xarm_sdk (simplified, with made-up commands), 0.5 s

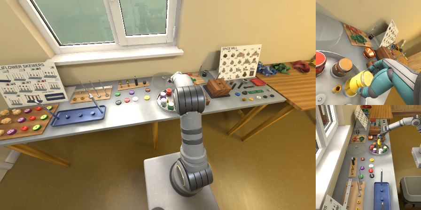R 554 -164 89, 0 0 -100, 42 -91 0, 37, tips 13 14 105, 19 63 105, 3 62 105. Base. Camera 16 143 636, 64 -13 -75, -20 -98 0
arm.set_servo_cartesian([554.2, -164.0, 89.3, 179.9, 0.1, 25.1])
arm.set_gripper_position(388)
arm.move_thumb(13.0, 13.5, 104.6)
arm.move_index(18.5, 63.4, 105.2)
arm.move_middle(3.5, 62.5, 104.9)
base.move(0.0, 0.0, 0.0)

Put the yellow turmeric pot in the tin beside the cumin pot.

arm.set_servo_cartesian([554.1, -163.7, 84.7, 179.7, 0.1, 25.1])
arm.set_gripper_position(232)
arm.move_thumb(15.0, 33.6, 100.5)
arm.move_index(17.7, 50.7, 102.4)
arm.move_middle(3.7, 56.9, 103.4)
